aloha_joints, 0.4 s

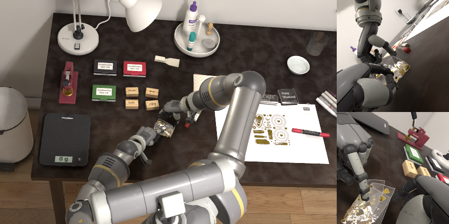R joints -25 119 -12 95 45 19 62, 545 -460 782, -5 13 -99, 95 31 0, 28, tips 13 12 105, 13 69 106, 5 37 61, -8 34 54, -18 33 49. L joints 78 -16 -90 57 64 -21 -11, 534 -365 759, 6 -37 -93, -16 91 -38, 0, tips 27 -65 80, 24 -93 102, 5 -33 54, -8 -32 50, -18 -32 46. Torso joints 167. Camera -20 426 2360, 31 -48 -82, -72 -68 12
[1.366, -0.275, -1.571, 0.999, 1.125, -0.371, -0.184, 0.00, 0.027, -0.065, 0.080, 0.024, -0.093, 0.102, 0.005, -0.033, 0.054, -0.008, -0.032, 0.050, -0.018, -0.032, 0.046, -0.434, 2.072, -0.206, 1.653, 0.787, 0.336, 1.083, 0.35, 0.013, 0.012, 0.105, 0.013, 0.069, 0.106, 0.005, 0.037, 0.061, -0.008, 0.034, 0.054, -0.018, 0.033, 0.049, 0.167]

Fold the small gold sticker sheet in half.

[1.366, -0.275, -1.572, 0.997, 1.127, -0.371, -0.186, 0.00, 0.027, -0.066, 0.079, 0.024, -0.092, 0.102, 0.004, -0.033, 0.054, -0.008, -0.032, 0.049, -0.019, -0.031, 0.046, -0.454, 2.084, -0.197, 1.639, 0.777, 0.360, 1.083, 0.47, 0.013, 0.005, 0.104, 0.013, 0.074, 0.106, 0.005, 0.037, 0.062, -0.008, 0.034, 0.056, -0.018, 0.033, 0.050, 0.167]
